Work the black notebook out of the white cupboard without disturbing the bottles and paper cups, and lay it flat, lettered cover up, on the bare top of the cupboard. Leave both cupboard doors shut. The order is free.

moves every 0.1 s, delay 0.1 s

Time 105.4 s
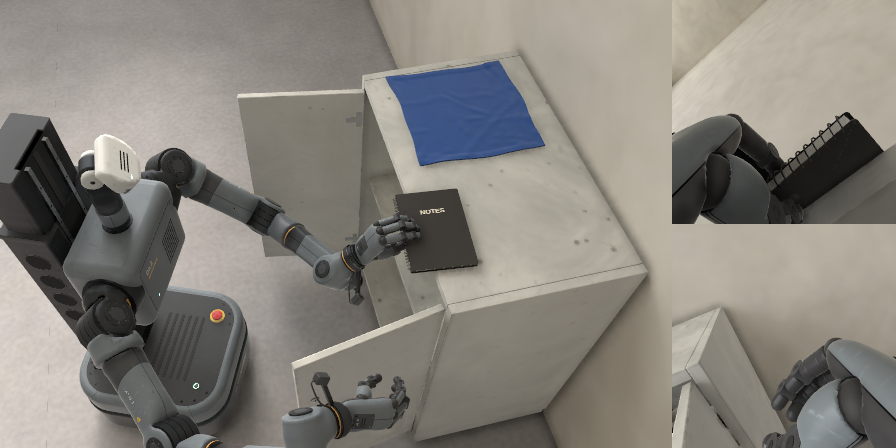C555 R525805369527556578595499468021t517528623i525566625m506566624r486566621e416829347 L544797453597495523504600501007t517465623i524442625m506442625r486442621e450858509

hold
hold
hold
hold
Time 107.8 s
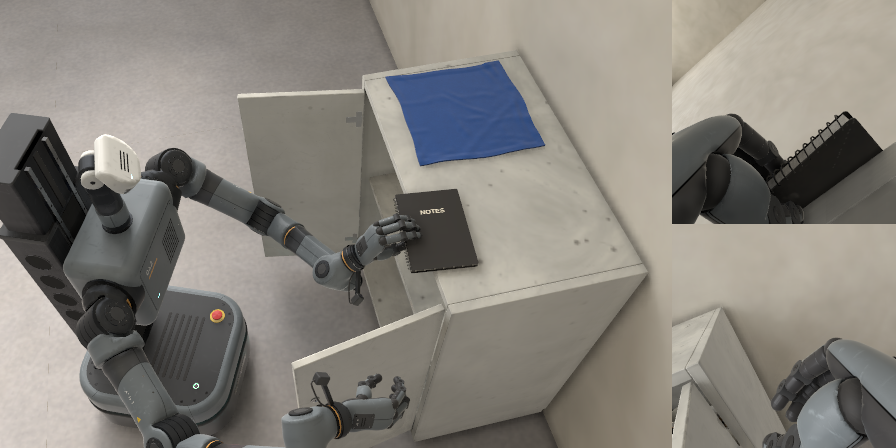C555 R525805369527556578595499468021t517528623i525566625m506566624r486566621e416829347 L544797453597496523504600501011t517467624i525439626m506439626r486439621e450858509

Lt500504500i500498499m500498499r500497499
Lt500509500i501491499m500492499r500495499
Lt500513500i501486498m500486498r499489499
Lt500513500i502484498m500484499r498483499
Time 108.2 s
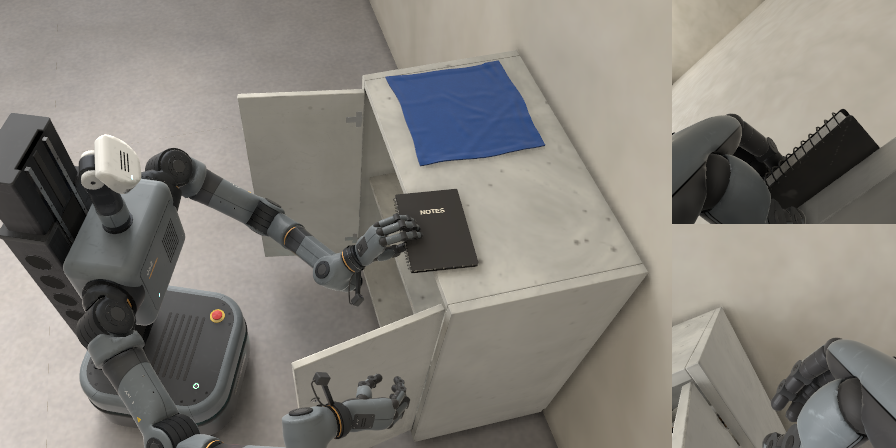C555 R525805369527556578595499468021t517528623i525566625m506566624r486566621e416829347 L544798453597496523504600501023t517473624i525433625m506433625r486434621e450858509

Li501492500m500492500r499489500
Li500498501r500496500
L499500500i500502501r500501501
L487499498499499504500m500501500e496504499
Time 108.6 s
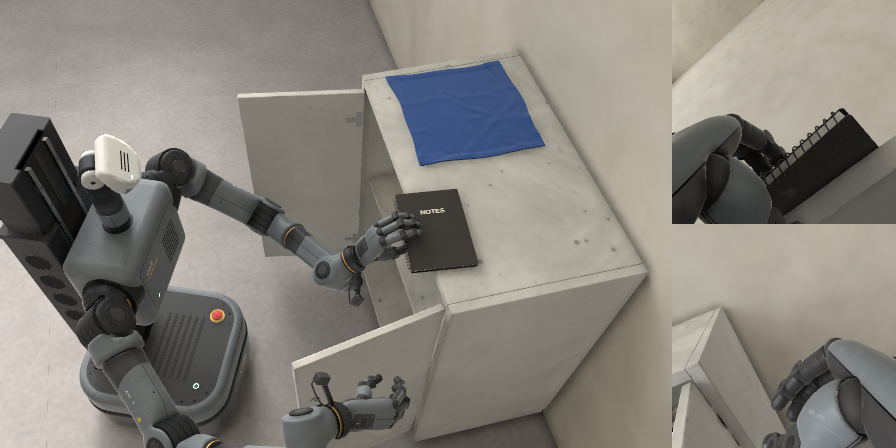C555 R525805369527556578595499468021t517528623i525566625m506566624r486566621e416829347 L544798453597496523504600501045t517483624i526422625m506422624r485422620e450858509

L469498494498499508500e492509498
L464498492497501512500e491510497
L469500493497503514500e493508496
L479502496497504515500e496504497
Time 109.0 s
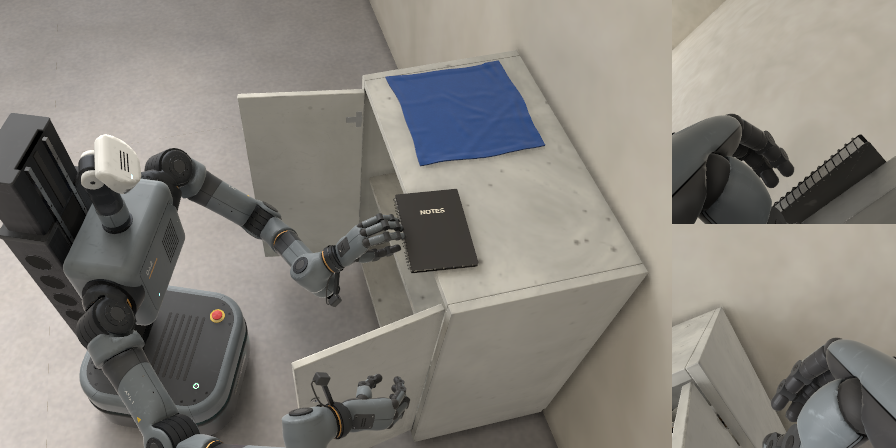C555 R525805369527556578595499468021t517528623i525566625m506566624r486566621e416829347 L532798450597510522490600498044t517484624i526423625m506423624r485423621e447861509

L487504498498505516500e499501499
L494504500498505516500e503497501
L498504500497505515500e506494503
L507503501498504511500e507493503
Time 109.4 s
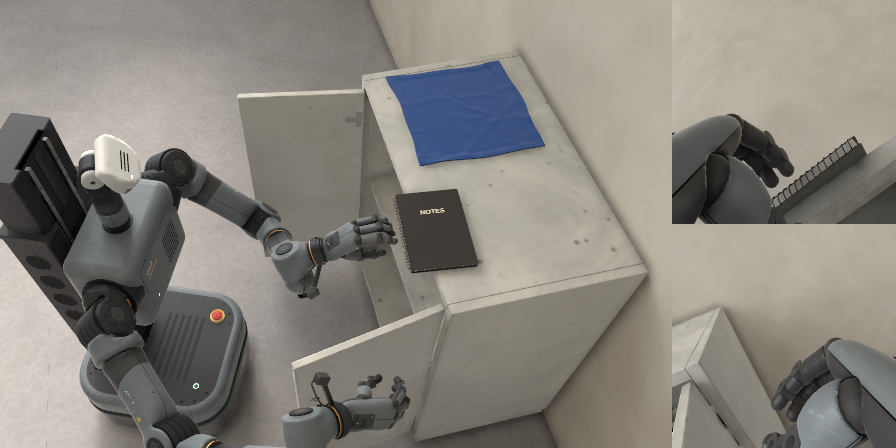C555 R525805369527556578595499468021t517528623i525566625m506566624r486566621e416829347 L527800449593533514467594496044t517484624i526423625m506423624r485423621e447862508

L517501503499502506500
L526501505
L529500505
L531499505
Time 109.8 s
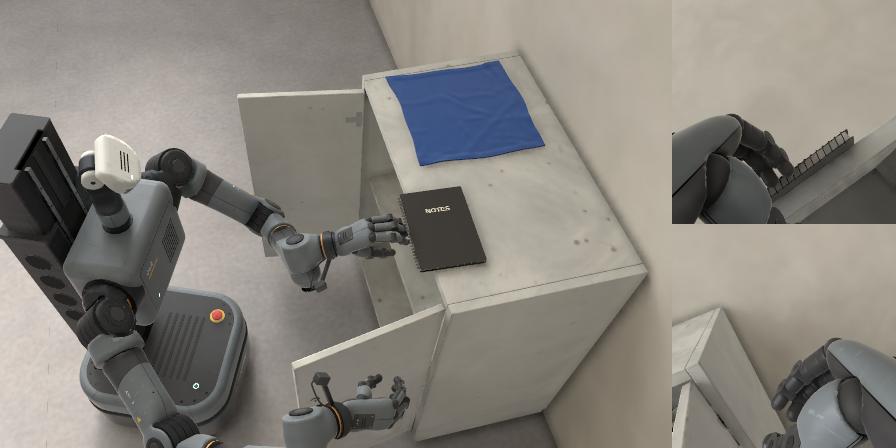C555 R525805369527556578595499467021t517528623i525566625m506566624r486566621e416829347 L535801450591541510460591496044t517484624i526423625m506423624r485423621e449859509

L531500505e505492497
L531500505
L530500505
L521500504
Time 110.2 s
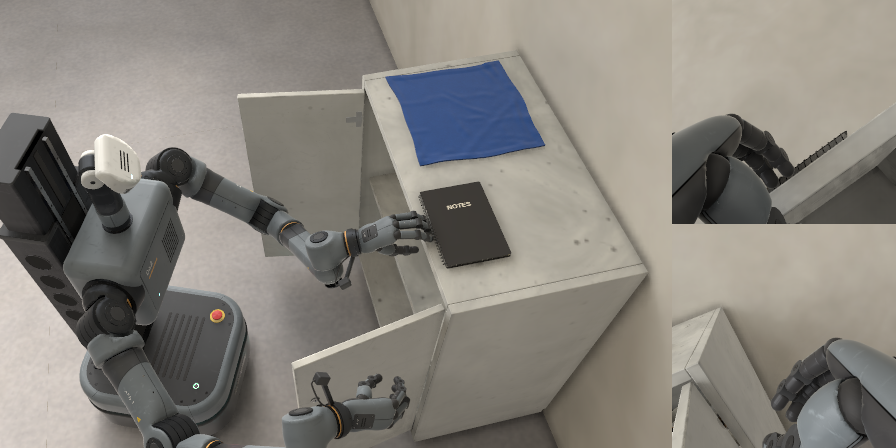C555 R525805369527556578595499467021t517528623i525566625m506566624r486566621e416829347 L551801452591541511460591495044t517484624i526423625m506423624r485423621e453853508

L508500502
hold
hold
hold
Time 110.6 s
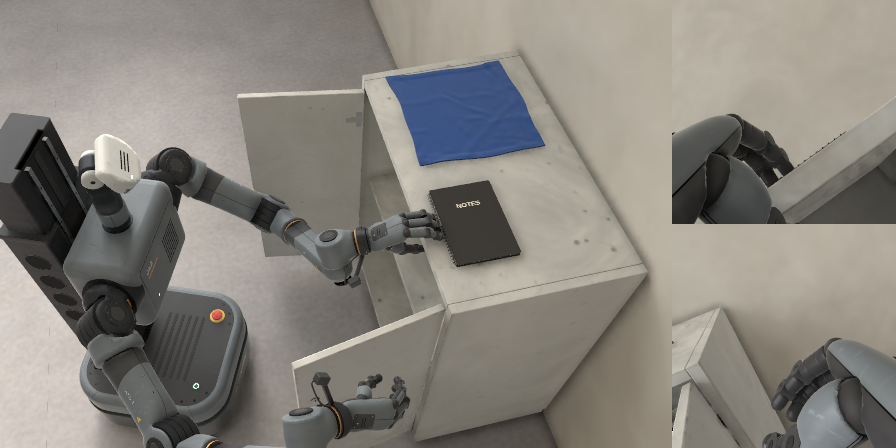C555 R525805369527556578595499468021t517528623i525566625m506566624r486566621e416829347 L553801453591540510460591495044t517484624i526423625m506423624r485423621e454853508

L497499499
L479491495
L461485492
L455489495501499501500
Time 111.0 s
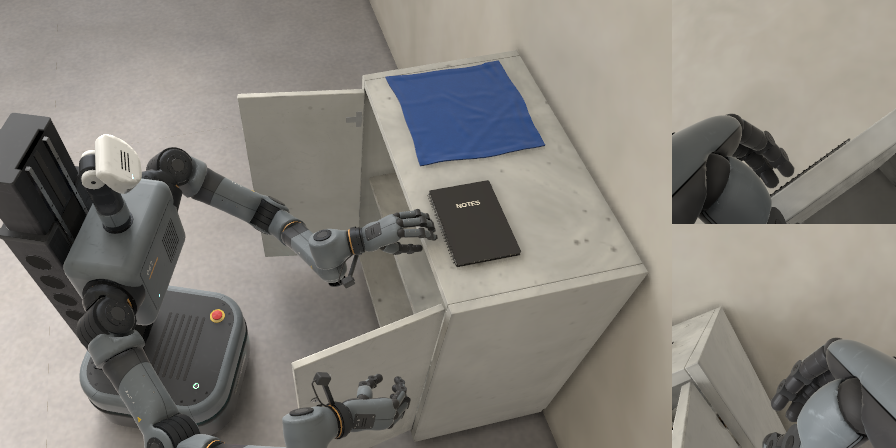C555 R525805369527556578595499468021t517528623i525566625m506566624r486566621e416829347 L547799452591540510460592495044t517484624i526423625m506423624r485423621e453853507

L459502502503496502500e494510506
L464518511505494502500e491513515
L468530518506492503500e485520518
L470536522506491503500
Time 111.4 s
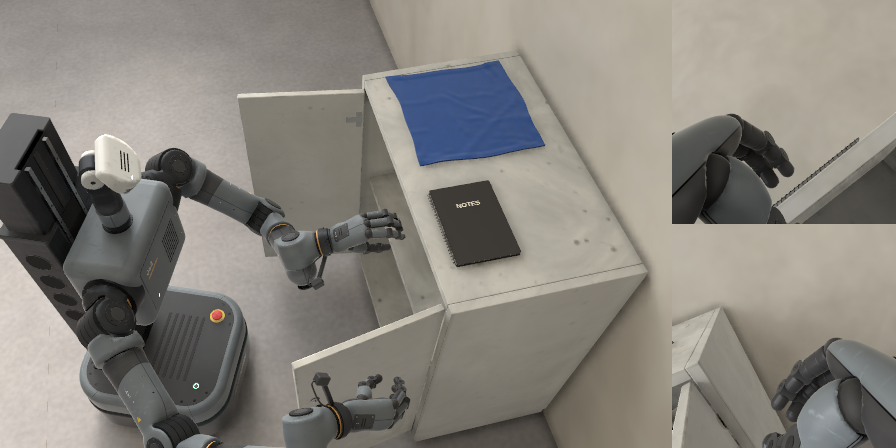C555 R525805369527556578595499468021t517528623i525566625m506566624r486566621e416829347 L530802454589541517458591498044t517484624i526423625m506423624r485423621e449859509

L471539523507491503500
L472540523507491503500
L471540524507491504500
L471539524507491504500
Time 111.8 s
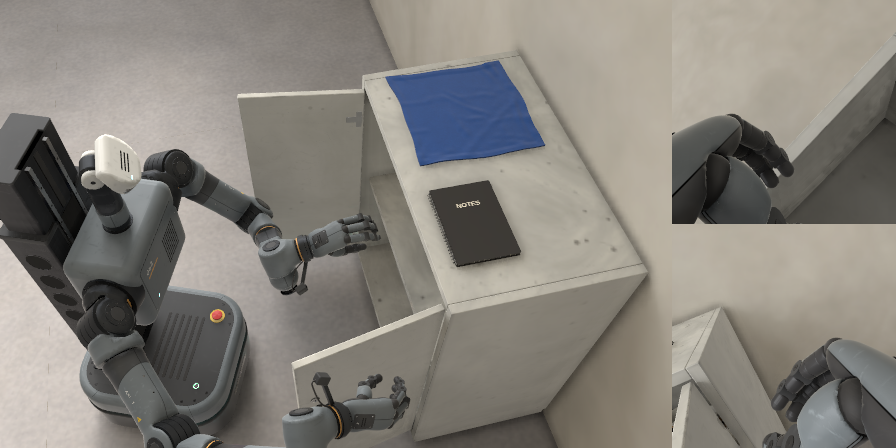C555 R525805369527556578595499468021t517528623i525566625m506566624r486566621e416829347 L517819464584542533455589501044t517484624i526423625m506423624r485423621e440869518

L471540524507490504500e475514523
L472540524507490503500e475512523
L472540524507491503500e473512522
L471540524507491504500e471511521
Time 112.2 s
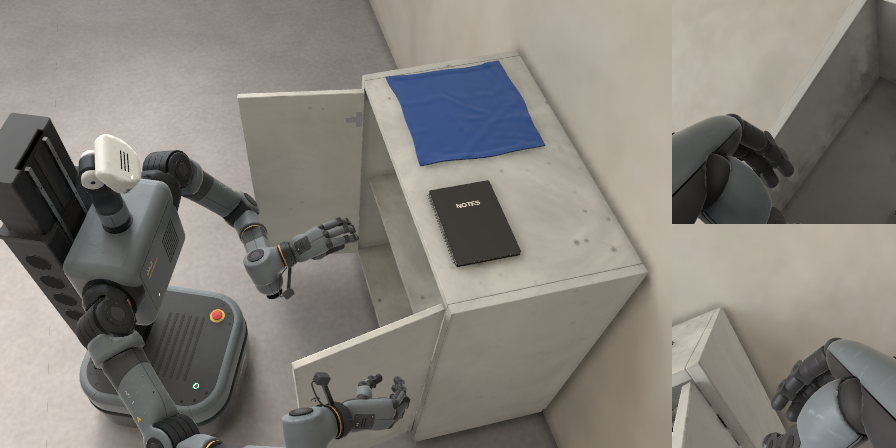C555 R525805369527556578595499468021t517528623i525566625m506566624r486566621e416829347 L504835475577542548451587504044t517484624i526423625m506423624r485423621e429875528

L471539524507491504500e471508520
L471539524507491503500e471506520
L471540525507491503500e471504522
L470538527507493504500
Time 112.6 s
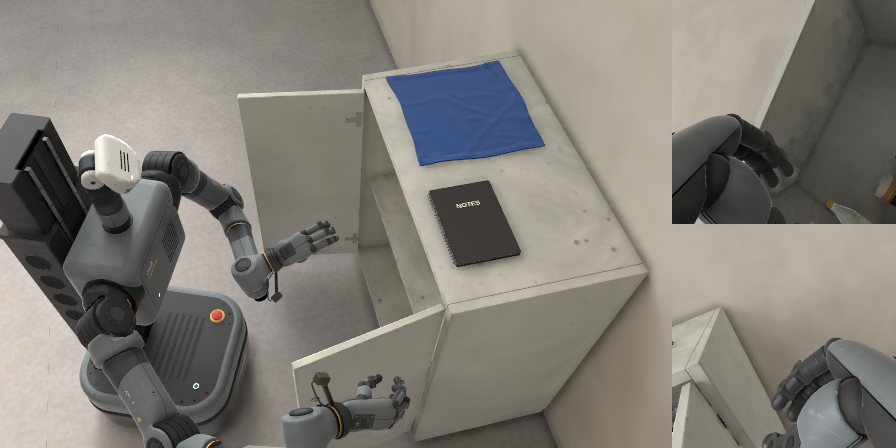C555 R525805369527556578595499468021t517528623i525566625m506566624r486566621e416829347 L492852486569540561446584506044t517484624i526423625m506423624r485423621e416879537

L469535528506496504500
L468532530506500503500
L467529532505502503500
L467527534505505503500
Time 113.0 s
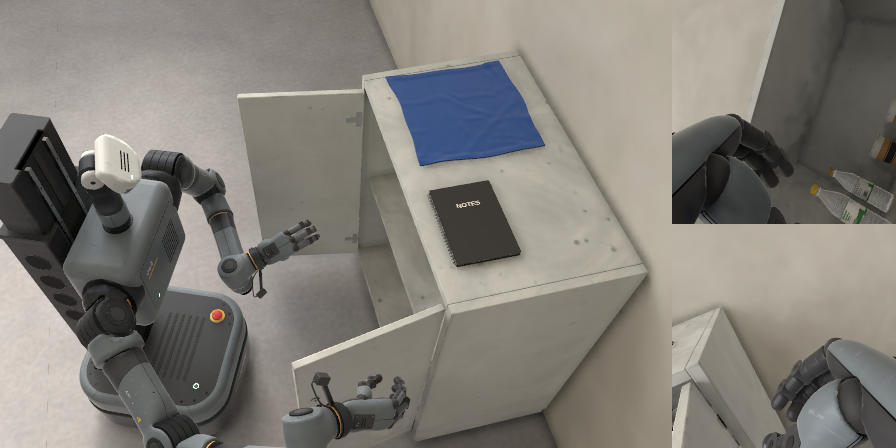C555 R525805369527556578595499468021t517528623i525566625m506566624r486566621e416829347 L478867499565537566442581512044t517484624i526423625m506423624r485423621e402877550

L466524536505507503500e469461549
L465523538504509504500e474450549
L465522538504510504500
L465521538504510503500
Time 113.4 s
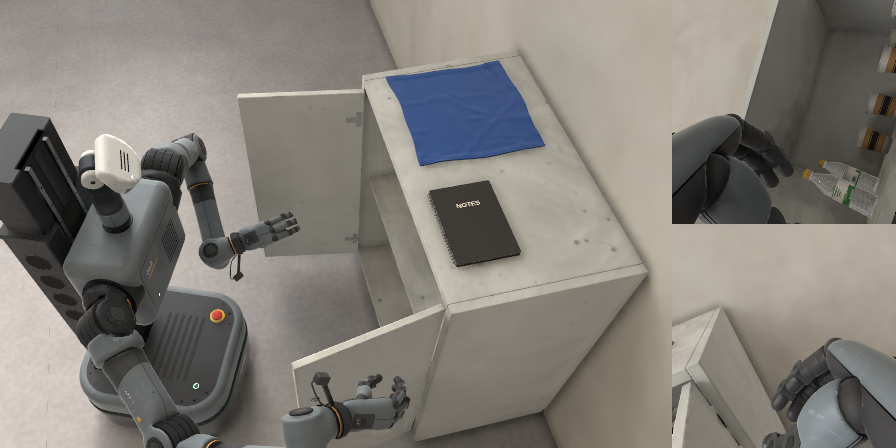C555 R525805369527556578595499468021t517528623i525566625m506566624r486566621e416829347 L463877514571536560440576525044t517484624i526423625m506423624r485423621e388860571

L465521538504510503500
L465521538504510503500
L466521538504510503500
L465522539504510504500
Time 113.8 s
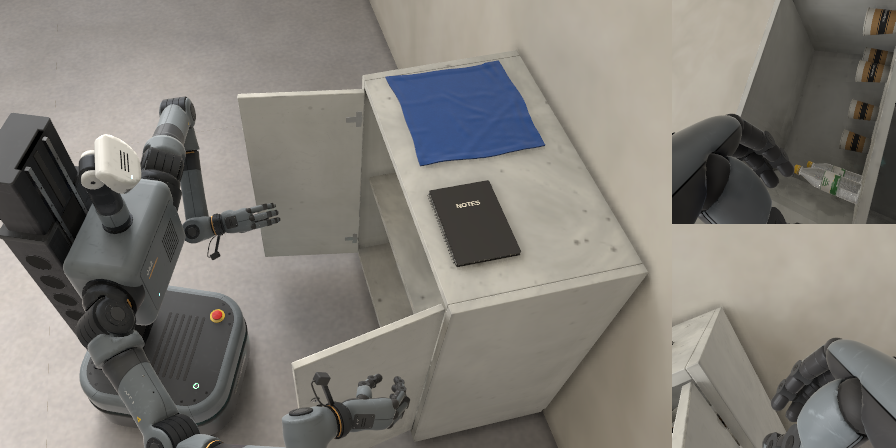C555 R525805369527556578595499468021t517528623i525566625m506566624r486566621e416829347 L449886530579536550442572539044t517484624i526423625m506423624r485423621e384835585

L465521539504510503500
L465521539504510503500
L466521538504510503500
L466521538504510503500
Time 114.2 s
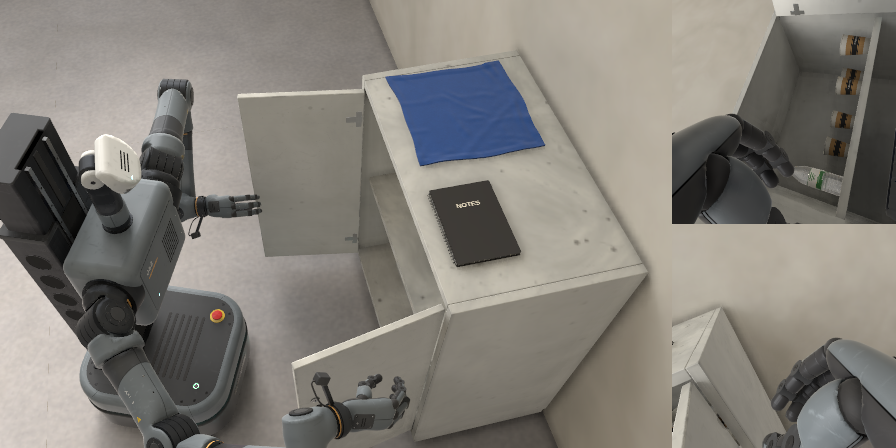C555 R525805369527556578595499468021t517528623i525566625m506566624r486566621e416829347 L434895546584538539446566552044t517484624i526423625m506423624r485423621e385819588

L466521538504510503500
L465521538504510504500
L466521537504510504500
L468521537504510503500
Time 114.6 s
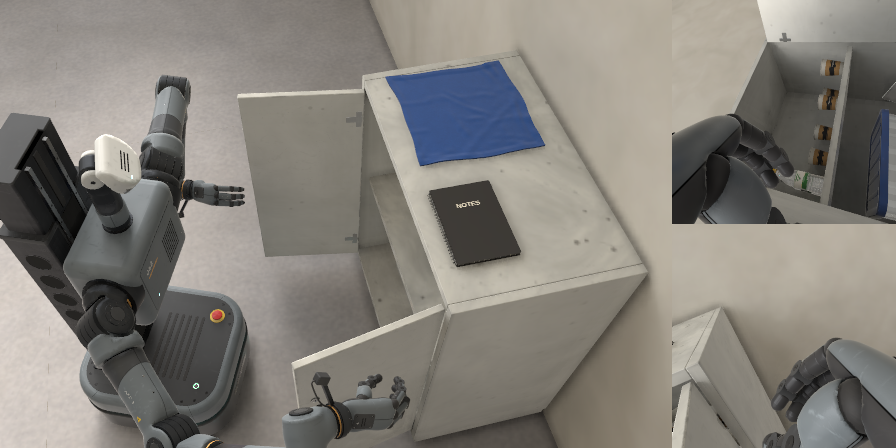C555 R525805369527556578595499468021t517528623i525566625m506566624r486566621e416829347 L419905562587540527452560564044t517484624i526423625m506423624r485423621e384816588

L472521536504510503500
L485519534504511503500
L500518532503511502500
L519516529502512501500
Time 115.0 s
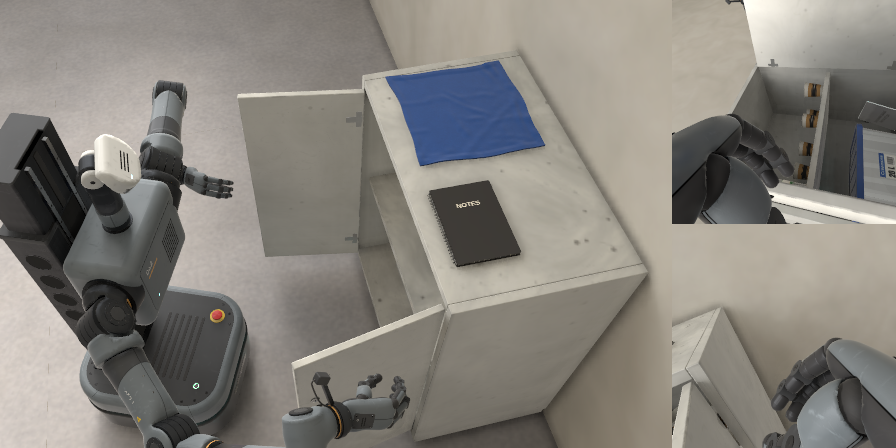C555 R525805369527556578595499468021t517528623i525566625m506566624r486566621e416829347 L410913578589542514462555575044t517484624i526423625m506423624r485423621e380821587

R501501502500499500500 L535514526502513500500
R509507514500495501500 L544513525502513500500
R516513526500491502500 L547513524502513500500
R514512531499491501500 L544512518501511500500
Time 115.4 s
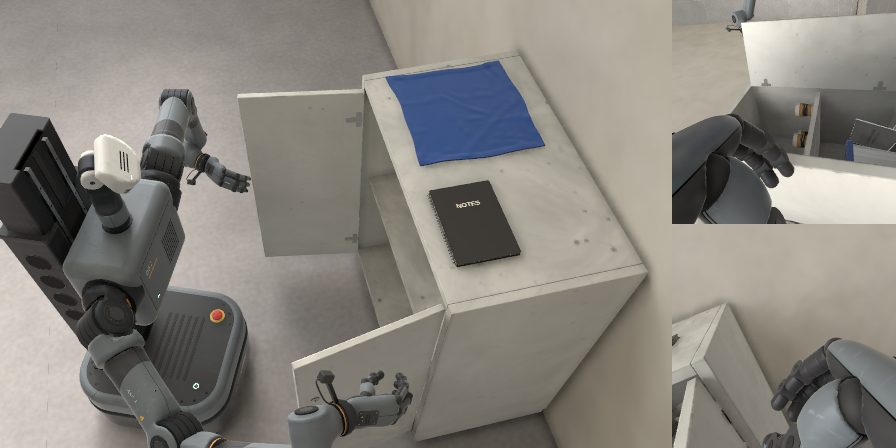C555 R527807373523557579596500473021t517528623i525566625m506566624r486566621e418829348 L425919588591542498478553582044t517484624i526423625m506423624r485423621e384828586

R507508529499494500500 L538510510501509500500
R498504525500497500500 L524505495501506500500
R494502521 L511502482
R495501513 L503500485
